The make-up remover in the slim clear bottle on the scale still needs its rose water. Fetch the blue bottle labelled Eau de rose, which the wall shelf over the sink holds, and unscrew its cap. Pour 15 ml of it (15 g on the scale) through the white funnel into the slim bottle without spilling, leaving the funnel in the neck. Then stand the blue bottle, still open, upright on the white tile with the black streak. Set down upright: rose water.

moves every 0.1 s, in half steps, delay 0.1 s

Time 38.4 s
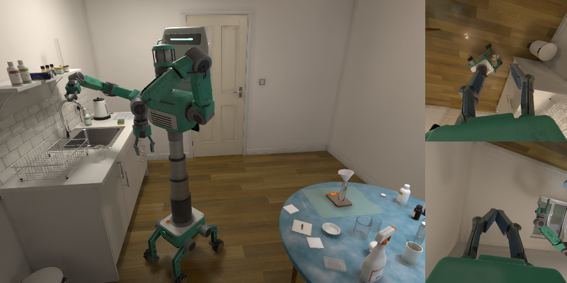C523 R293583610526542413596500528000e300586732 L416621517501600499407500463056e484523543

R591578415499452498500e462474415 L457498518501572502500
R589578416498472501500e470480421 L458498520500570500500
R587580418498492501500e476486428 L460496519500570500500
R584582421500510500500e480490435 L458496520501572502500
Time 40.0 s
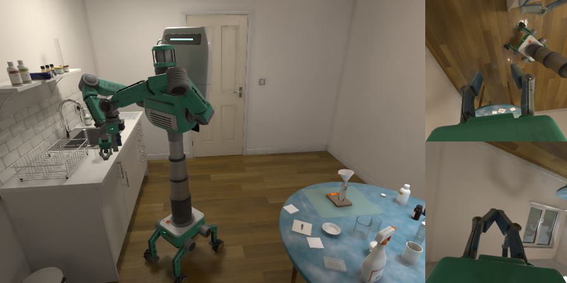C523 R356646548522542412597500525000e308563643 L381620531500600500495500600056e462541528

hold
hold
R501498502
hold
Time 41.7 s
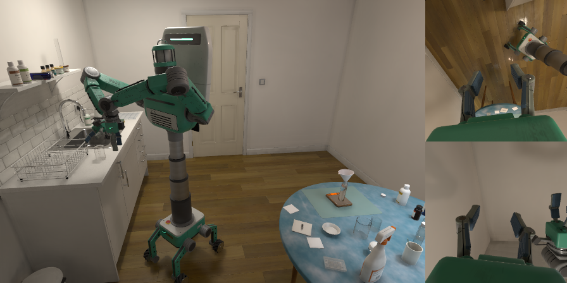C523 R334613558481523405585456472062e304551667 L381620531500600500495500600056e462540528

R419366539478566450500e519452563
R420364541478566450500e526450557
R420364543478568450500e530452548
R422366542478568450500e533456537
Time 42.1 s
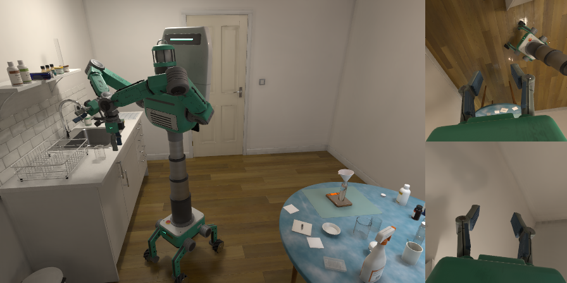C523 R316585567446523419543425450062e309541681 L381620531500600500495500600056e462540528

R423372546476566451500e531464529
R424378554476566451500e524472527
R423390569473564447500
R425404583471562448500
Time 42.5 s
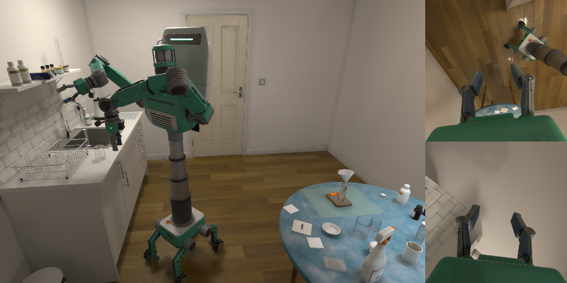C523 R299560578425537446487411457062e314535689 L381620531500600500495500600056e462541528

R424414593467560449500
R426422599467560447500
R427426603467560447500
R427426603465558449500
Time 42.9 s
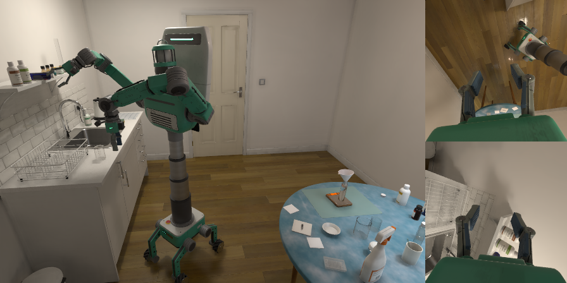C523 R282544599425558468441419493062e314535697 L381620531500600500495500600056e462541528

R427434605466558451500
R431444610467558455500
R431464620469558461500
R432480631470558467500
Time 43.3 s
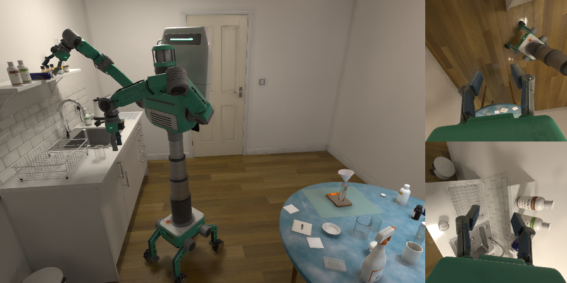C523 R266533622438576481424448539062e314536704 L381620531500600500495500600056e462541528

R432494639469558471500
R433500641470558475500
R433504643473558476500
R435504640473556476500
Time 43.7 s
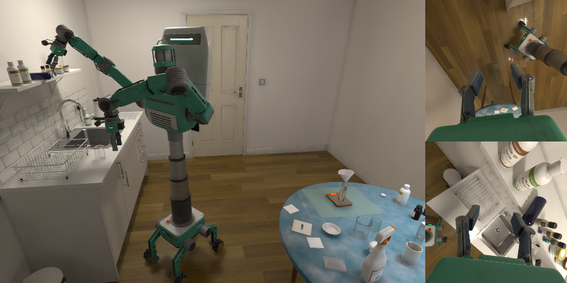C523 R251533652448585487440476577062e312542714 L380620532500600500495500600056e462541528

R438502631475554478500
R445502619478550479500
R464500587484536486500
R479498553492524492500
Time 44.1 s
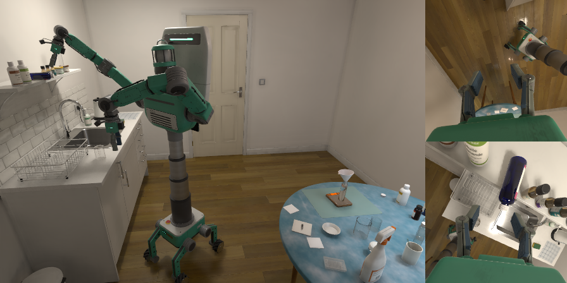C523 R238535676459590487467499595062e311545718 L380620531500600500495500600056e463541528

R492496525497512497500
hold
hold
hold
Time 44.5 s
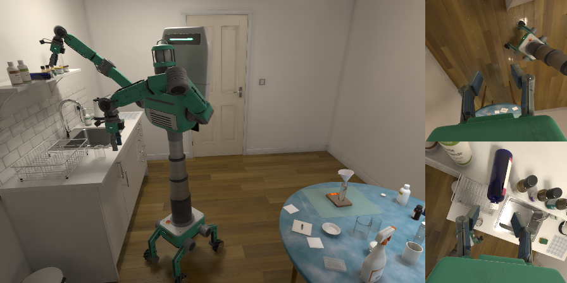C523 R237535679460591488472501596062e311544717 L381620531500600500495500600056e463541528

hold
hold
R506494500
hold
hold
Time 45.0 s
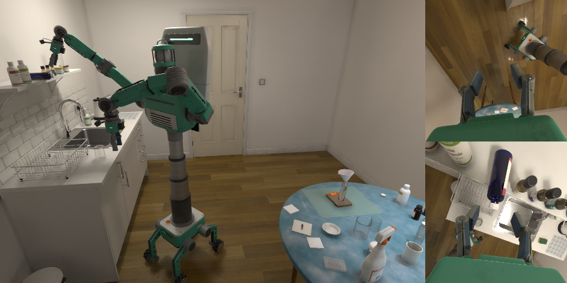C523 R237535679459591488472500596062e312544717 L381620531500600500495500600056e463541528

hold
R497506497
R485516492
R471532485
R460544482
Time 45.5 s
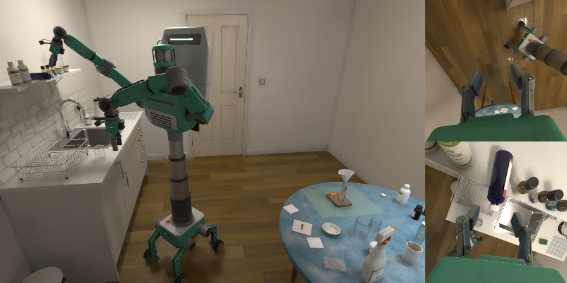C523 R234537678459591488472500596062e310546716 L381620531500600500495500600056e463541528

R460548484
R470542488
R481534493
R491528496
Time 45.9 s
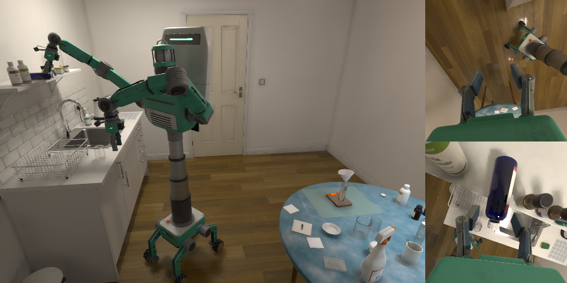C523 R226548674460591488473500596062e307550715 L380620531501600500495500600056e463541528

R493524498
R493522498
R495516497
R499510498
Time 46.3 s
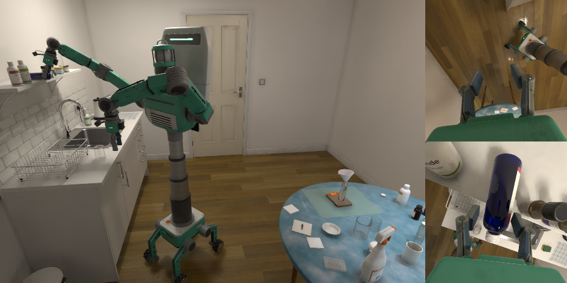C523 R223553674459591488472500596062e305553716 L381620531500600500495500600056e463541528

R502504499
R504498501
hold
hold
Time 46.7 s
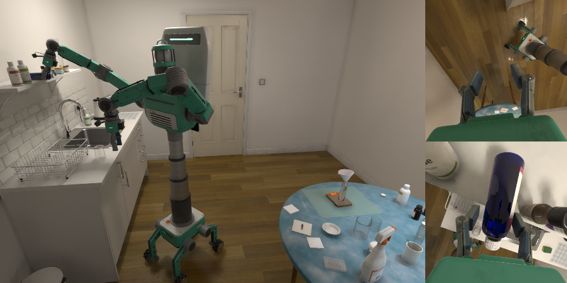C523 R222555673459591488472500596062e305553716 L381620531500600500495500600056e463541528

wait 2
R506496500501500502460
R506496500501500502460
R504496501500500500460
R504496501
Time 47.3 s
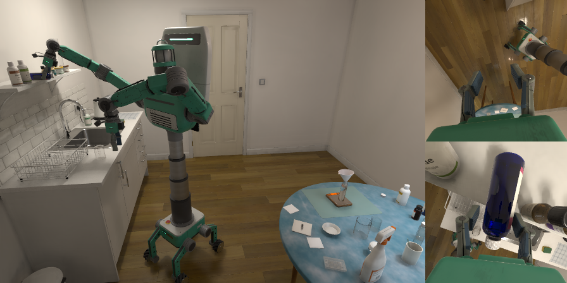C523 R222555674459590488472500596062e305553717 L381620531500600500495500600056e463541528

hold
R506496500500500500460
R506496500500500500490
R506496500500500500490
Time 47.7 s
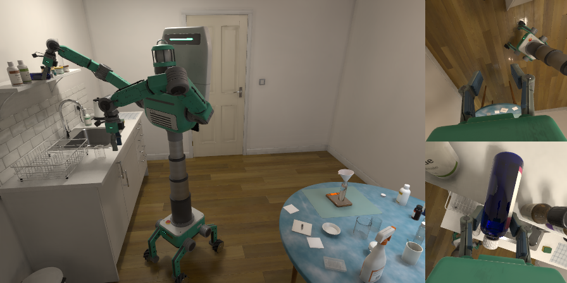C523 R222555674459591488472500596046e305553717 L381620531500600500495500600056e463541528

R504496501500500500490
hold
hold
hold
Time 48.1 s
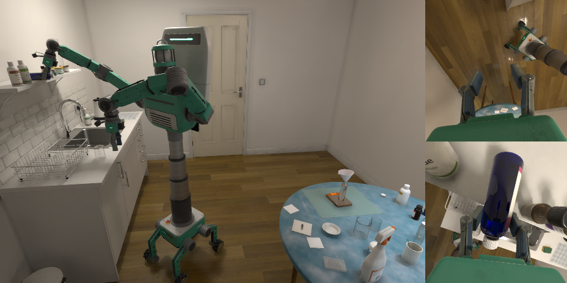C523 R222555674459591488472500596046e305553716 L381620531500600500495500600056e463541528

hold
hold
hold
R506482500
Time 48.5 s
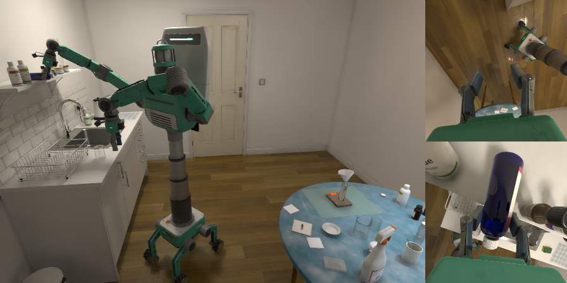C523 R222555674459591488472500596046e305553716 L381620531500600500495500600056e463541528

R506468500
R506458498
R508460498
R508472498
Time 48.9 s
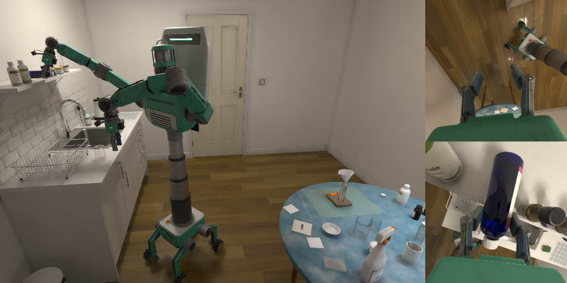C523 R222549674460591488472500596046e306549711 L380620531501600500495500600056e463541528

hold
hold
hold
hold
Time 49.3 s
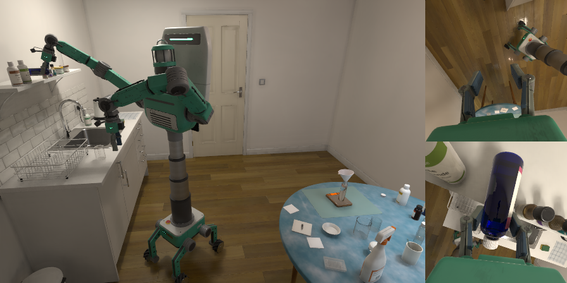C523 R222547673459591488472500596046e306548710 L381620531500600500495500600056e463541528

R520492505499500504500
R538490508
R565488517498500507500e507530564
R587486524496500509500e508542576
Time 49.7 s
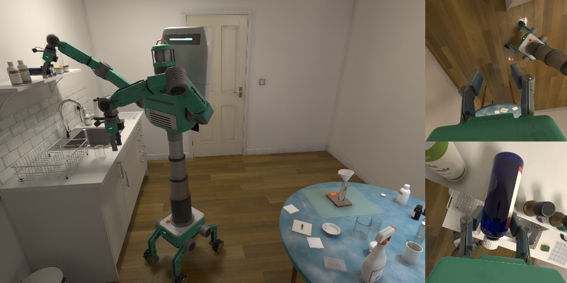C523 R227547674457590488473500596046e307551719 L380620531501600500495500600056e463541528

R601486520497496513500e508548575
R600490508502490514500e500552554
R585500477511478516500e490544525 L504498499
R563512443519466518500e486530504
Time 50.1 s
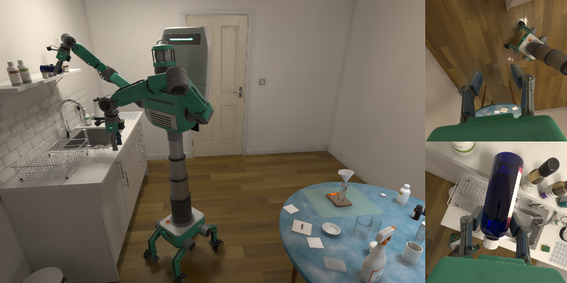C523 R246545678448584485468497595046e308562732 L381619532500600500495500600056e463541528

R546522411529452521500
R534528391535442523500
R530530384538438525500
R530530384536436525500
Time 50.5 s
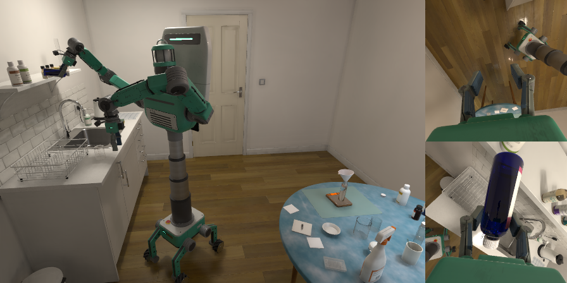C523 R255551659440578484440470574046e306562729 L381620531501600500495500600056e463541528

R530534384537436527500
R531536386535436528500
R536540391533436530500
R546544396529438531500
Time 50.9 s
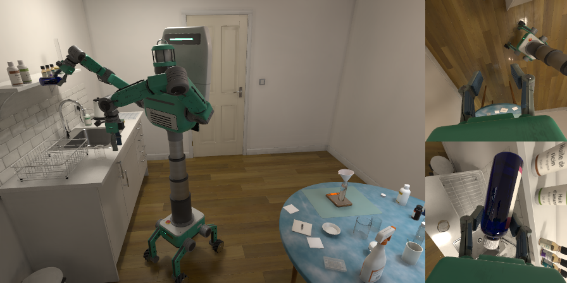C523 R261559635434571474425441530046e304559723 L381620531500600500495500600056e463540528

R556552402527438536500
R563560406525436539500
R566562409525436539500e484516479
R567562411523438539500
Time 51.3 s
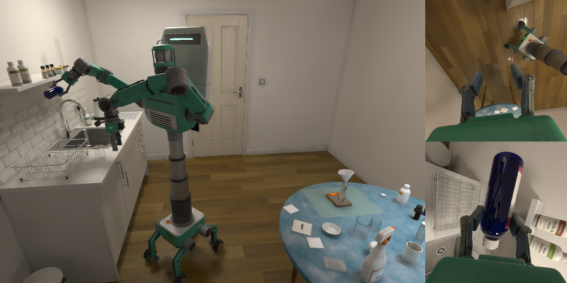C523 R272572614432560457441421484046e302560718 L381620531500600500495500600056e463541528

R567564411523438539500
R569564411523436539500
R571564410523436539500
R572564414521438540500
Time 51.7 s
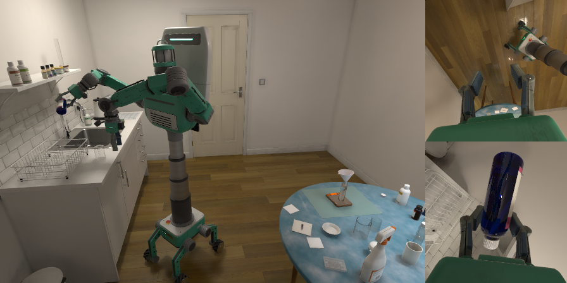C523 R286586596440550437480415451046e299560710 L381620531500600500495500600056e462541528

R578568421520438542500
R583570425517438545500
R591572432511440547500
R595574439507440550500
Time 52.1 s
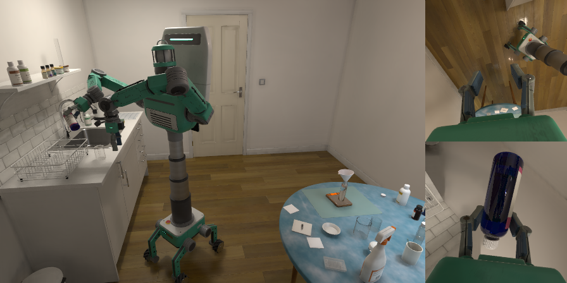C523 R302601579457542421531424443046e297561698 L381620531500600500495500600056e462541528

R600574442507440550500
R600574442507440550500
R600576442507440550500e490532411
R600578442508440552500e494534408
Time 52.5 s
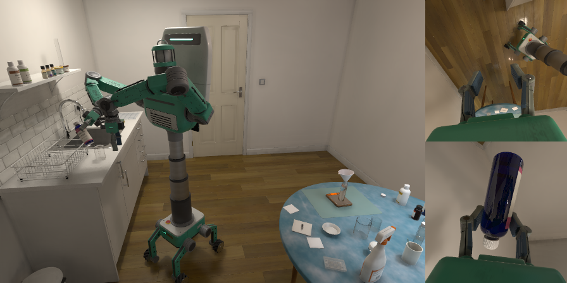C523 R323617567480535408576446463046e294565681 L381620531500600500495500600056e462540528

R600576442508440552500
R596574443507440550500
R592572448507444548500
R583564455505450542500
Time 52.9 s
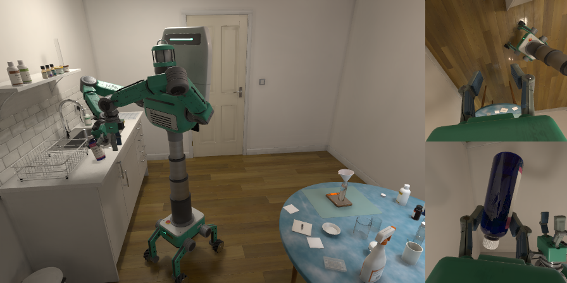C523 R343633555507537407598480500046e297569661 L381620531500600500495500600056e462540528

R563546466505464532500
R540528479504476522500
R520512490
R506502498499496504500
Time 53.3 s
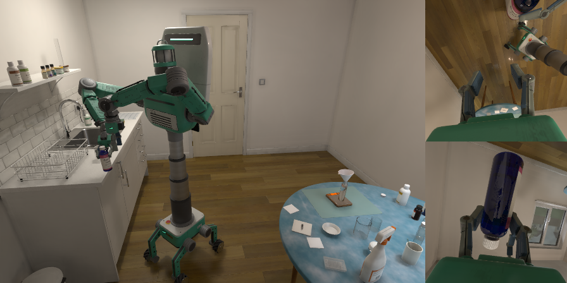C523 R354643548520542412597500523046e302569650 L381620531500600500495500600056e462540528

hold
R501498502500500500500
hold
hold
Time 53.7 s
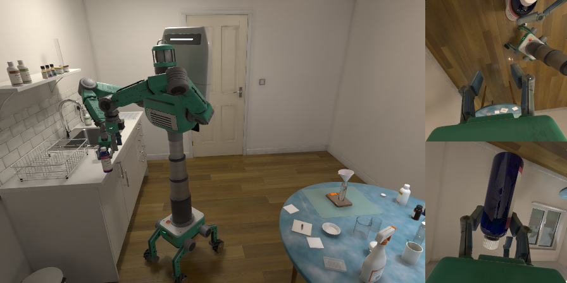C523 R354643548521542412597501523046e302569650 L381620531500600500495500600056e462540528

B498502501
B494506503
B490511506
B486516508
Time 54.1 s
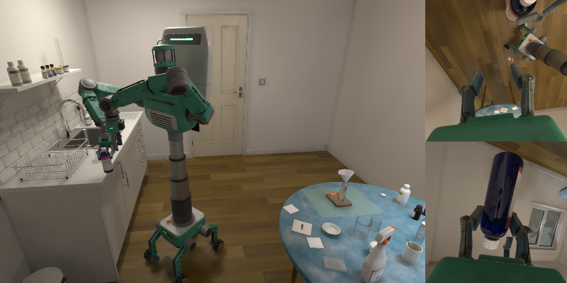C523 R356643548522542412597500524046e305569649 L383620531501600500495500600056e467540528

R512494499 B482520511
L514498496501500502500 B478524513
B474529515
L506496500 B470532516
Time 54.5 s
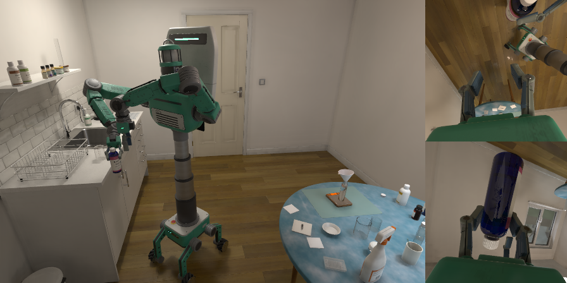C523 R372643546524542413596500527046e319569643 L400620530500600500491500600056e486540529

B467535519
B464538521
B461542522
B458545524
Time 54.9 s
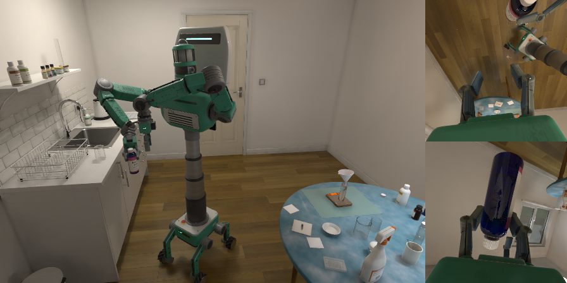C523 R400643543529542414595501533046e341569638 L427620529500600500486500599056e514540534

B455548526
B454549526
B452551527
B450553528
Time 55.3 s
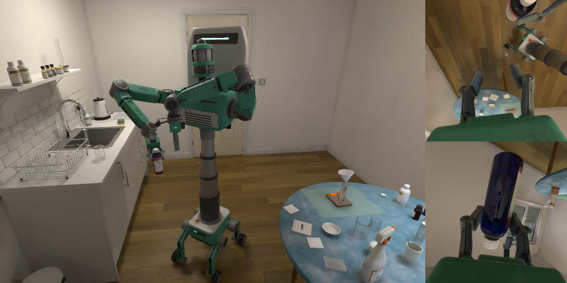C523 R436643542536542417592501540046e371569632 L465620530500600500478500598056e551540542

B449553529
B449554529
B449554529
B448555529
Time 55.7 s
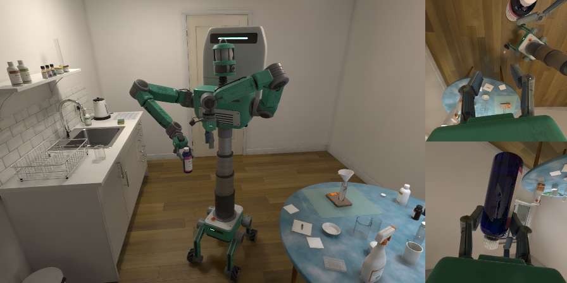C523 R476643544543542420588501547046e403569628 L506620535500600500470500595056e591540554

B449554529
B450553529
B450553528
B452550527
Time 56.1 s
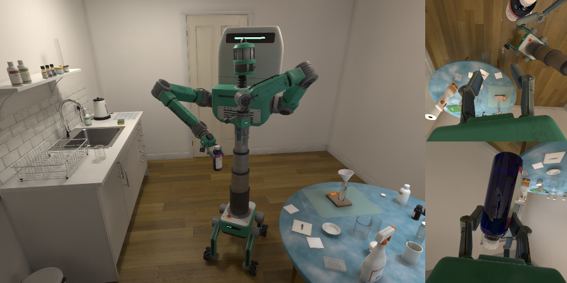C523 R516643550549543424584501555046e436569627 L547620543500600500462500592056e629540569

B454549526
B457546525
B459544524
B462541522
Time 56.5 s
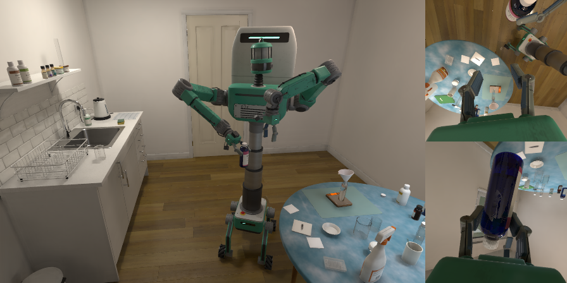C523 R552643558555543428579501561046e465569629 L583620553500600500455500589056e662540586

B464538520
B468534518
B471531517
B475527515
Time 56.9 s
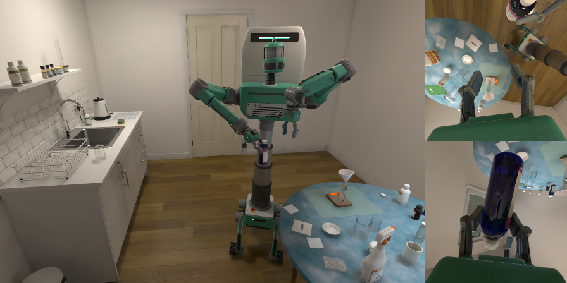C523 R579643566559543431575501566046e486569632 L610620563500600500450500586056e685540599

B479523512
B483519510
B487515508
B491510505
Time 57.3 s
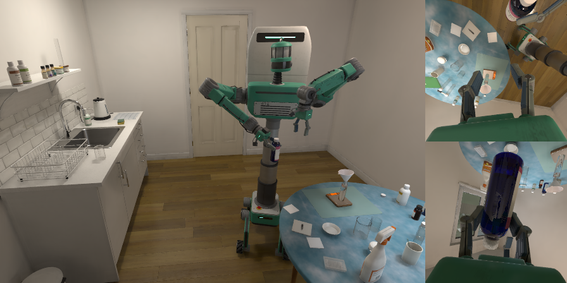C523 R594643571561543434573501568046e498569634 L625620569500600500447500585056e698540607

B495505502
B498504502
B499509504
B498519507
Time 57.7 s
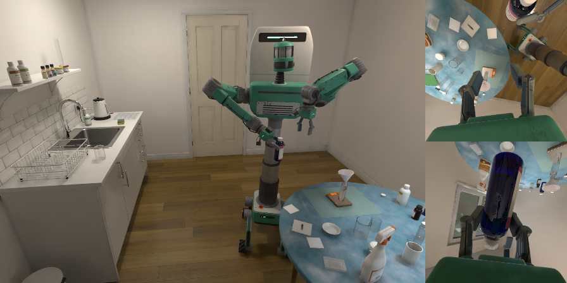C523 R597643572562542434572501569046e501569633 L629620571500600500446500584056e702540609

B496530511
B494540515
B492549518
B490556521
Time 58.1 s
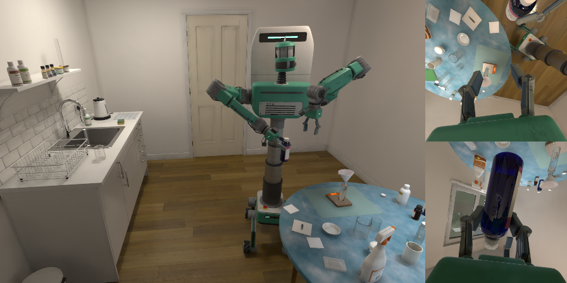C523 R614643571565542437570500572046e523568627 L645619571501600500443501582056e724541612

B489561523
B489564525
B488566526
B488567526
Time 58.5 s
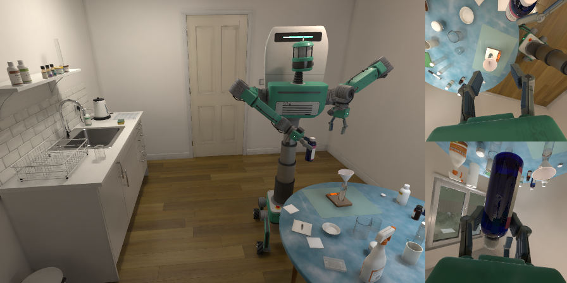C523 R653643571569543441565501576046e555568620 L684620573500600500437500578056e757540620

B488567526
B489564526
B489561524
B490556522
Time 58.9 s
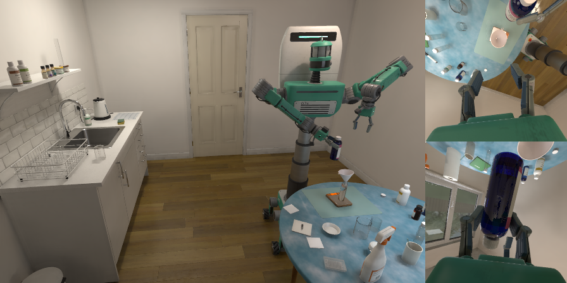C523 R690643574573543447559501581046e587569616 L721620578500600500431500573056e789540630

B491549519
B493541516
B495532512
B497522509
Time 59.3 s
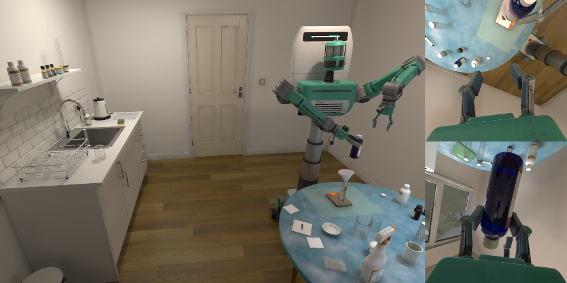C523 R718643578576543451554501584046e609569614 L749620584499600500428500569056e810540638

B498511505
hold
hold
hold
